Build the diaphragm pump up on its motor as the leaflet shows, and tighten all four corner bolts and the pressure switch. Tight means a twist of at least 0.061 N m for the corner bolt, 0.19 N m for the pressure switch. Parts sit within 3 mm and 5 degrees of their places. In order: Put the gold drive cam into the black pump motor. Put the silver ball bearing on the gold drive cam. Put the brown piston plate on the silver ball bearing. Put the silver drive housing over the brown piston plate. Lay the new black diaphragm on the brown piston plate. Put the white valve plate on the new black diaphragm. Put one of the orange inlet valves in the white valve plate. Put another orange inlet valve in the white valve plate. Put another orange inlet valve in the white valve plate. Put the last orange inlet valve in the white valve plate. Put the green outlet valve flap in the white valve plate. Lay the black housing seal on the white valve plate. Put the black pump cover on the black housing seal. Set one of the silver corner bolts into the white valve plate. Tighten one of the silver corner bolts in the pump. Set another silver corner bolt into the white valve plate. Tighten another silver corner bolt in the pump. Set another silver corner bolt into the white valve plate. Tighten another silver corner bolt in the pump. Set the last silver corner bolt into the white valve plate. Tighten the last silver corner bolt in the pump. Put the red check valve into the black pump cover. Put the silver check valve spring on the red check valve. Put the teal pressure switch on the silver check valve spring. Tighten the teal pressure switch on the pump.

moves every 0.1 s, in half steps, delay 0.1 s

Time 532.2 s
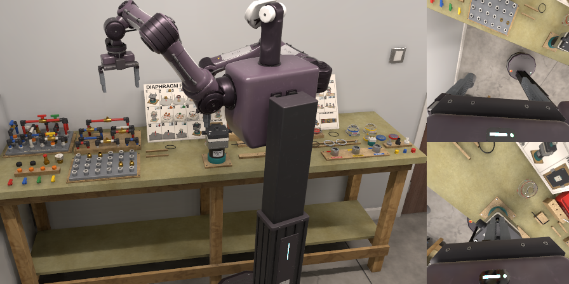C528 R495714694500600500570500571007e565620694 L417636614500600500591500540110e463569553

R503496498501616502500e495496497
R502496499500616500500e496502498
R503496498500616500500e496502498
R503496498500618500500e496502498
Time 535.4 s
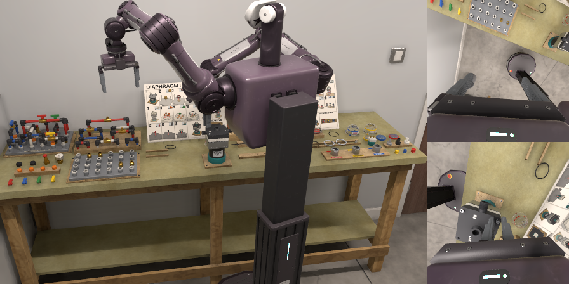C528 R495714694500600500430500572015e560605687 L417636614500600500591500540110e463569553

R503498498500392500500
R503498498500398500500
R502498499500438500500
R502498499500480500500
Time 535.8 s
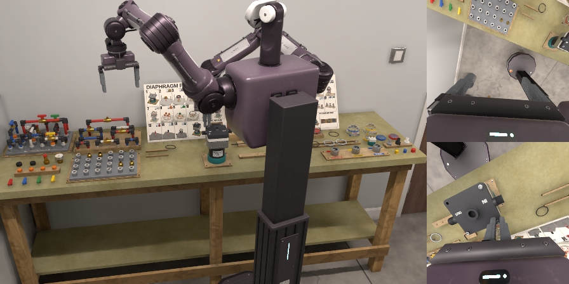C528 R495714694500600500400500504007e558601684 L417636614500600500591500540110e463569553

hold
hold
hold
hold
R502498499501550502500
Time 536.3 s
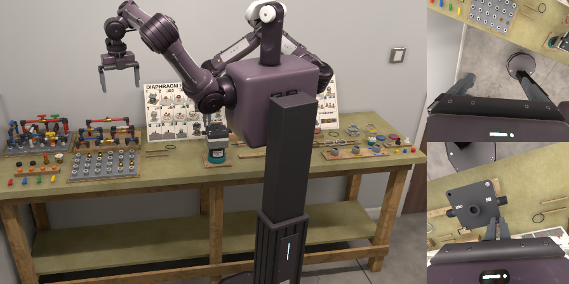C528 R495714694500600500400500500007e558601684 L417636614500600500591500540110e463569553

R502498499500600503500
R503498498498616501500
R503498498498618501500
R503498498500616500500
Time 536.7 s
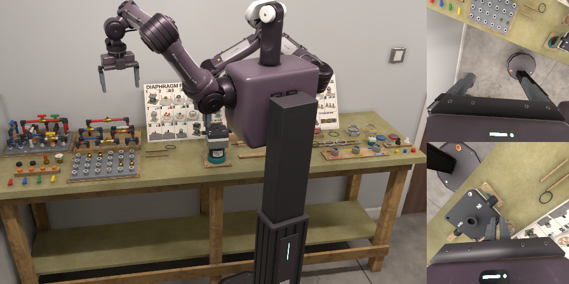C528 R495714694500600500424500566007e561608689 L417636614500600500591500540110e463569553

R503498498500616500500
R503498498498616501500
R502498496498616501500
R502498496500618500500
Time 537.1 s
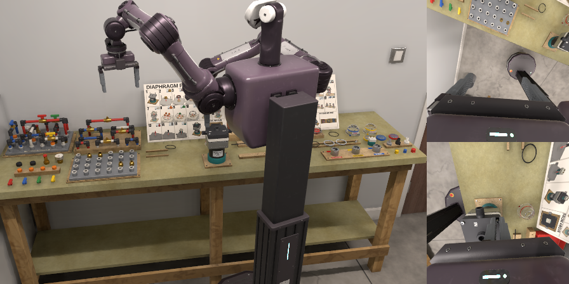C528 R495714694500600500504500600007e564616693 L417636614500600500591500540110e463569553

R502498496500618500500
R502498496500616500500e498514501
R503498495500616500500e500502500
R502498496500616500500e500502500
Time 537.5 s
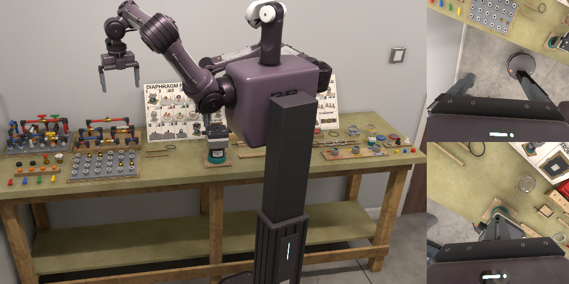C528 R495714694500600500581500559007e565620694 L417636614500600500591500540110e463569553

R503498498500616500500e496502498
R503498498500618500500e496502498
R503498498500618500500e496502498
R502498496500618500500e495498497
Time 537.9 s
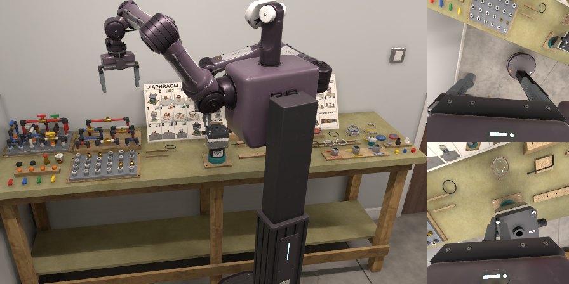C528 R495714694500600500596500473007e565620694 L417636614500600500591500540110e463569553

R502498496500616500500e495498497
R503498498498616501500e496502498
R503498498498618501515e501506502
R503498498500618500508e496500498
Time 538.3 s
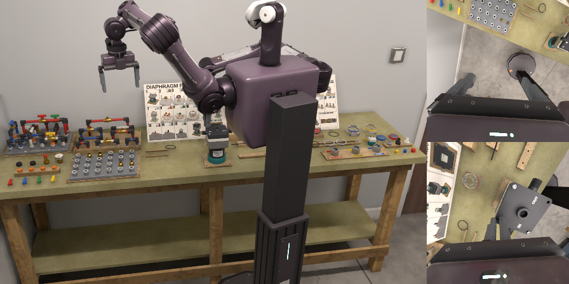C528 R495714694500600500540500408007e565620694 L417636614500600500591500540110e463569553

R503498498500600500500
R503498498500516500500
R504498499500430500500e491480492
R503498500500392500500
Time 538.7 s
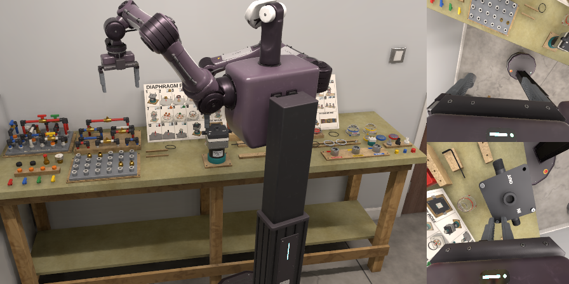C528 R495714693500600500503500400015e564618694 L417636614500600500591500540110e463569553

R503498500501384502500
R503498498501382502500
R503498498500382500500
R504498499500384500500
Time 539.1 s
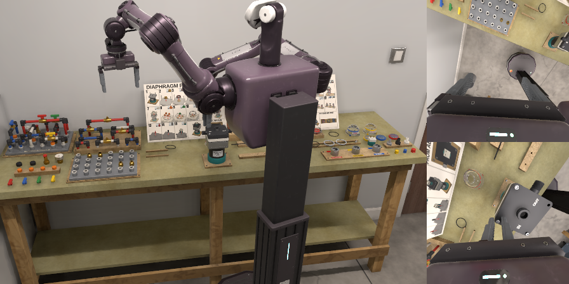C528 R495714693500600500580500440015e563612691 L417636614500600500591500540110e463569553

R504498499500384500500e484468480
R503498498500384500500
R502498499501384502500
R503498500501384502500e489482486
